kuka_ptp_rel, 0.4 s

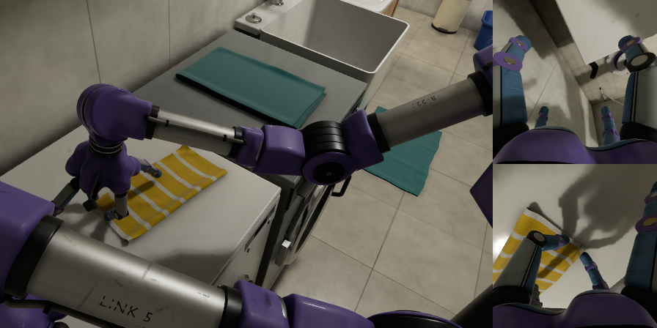R joints 45 5 58 40 -114 83, 770 -315 29, 18 -3 -98, 65 -75 14, 37, tips 0 -28 179, 145 0 159, 0 28 179, -146 0 157. L joints 70 -17 39 48 -143 142, 759 64 211, 0 4 -100, -30 -95 -4, 195, tips 0 110 179, 110 0 179, 0 -110 179, -110 0 179. Camera 582 238 725, -14 -70 -70, -99 8 12

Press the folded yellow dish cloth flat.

R: PTP_REL {A1 6.03, A2 1.80, A3 -10.55, A4 -2.20, A5 6.35, A6 -5.06}
R: GRIP(36.6)
L: PTP_REL {A1 -0.09, A2 0.01, A3 0.19, A4 0.11, A5 -0.17, A6 0.10}
